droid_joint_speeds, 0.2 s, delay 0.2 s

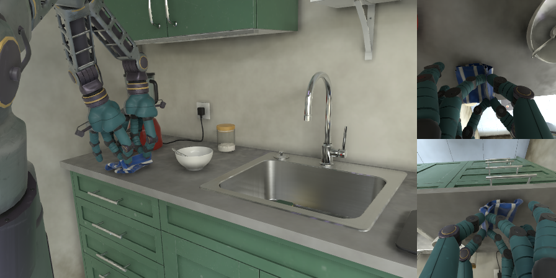R joints -48 71 -4 75 -40 40 -12, 677 387 980, 35 0 -93, 4 100 1, 0, tips 0 -18 233, 37 124 232, 0 9 236, -37 124 232. L joints 1 50 -20 80 -5 47 72, 774 384 979, 1 0 -100, -13 -99 0, 0, tips 0 16 232, 37 -124 232, 0 -12 235, -37 -125 232. Torso joints 197. Camera -82 -665 1332, 75 62 -23, 63 -78 -4

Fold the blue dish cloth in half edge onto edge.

[0.02, -0.07, -0.08, 0.23, -0.06, -0.18, 0.06, 1.00, 0.000, -0.025, 0.015, 0.000, 0.000, 0.000, 0.000, 0.035, 0.020, 0.000, -0.005, 0.001, -0.09, 0.05, -0.01, 0.07, 0.01, -0.09, 0.10, 1.00, 0.000, 0.000, 0.000, 0.000, 0.000, 0.000, 0.000, 0.000, 0.000, 0.000, 0.000, 0.000, 0.000]
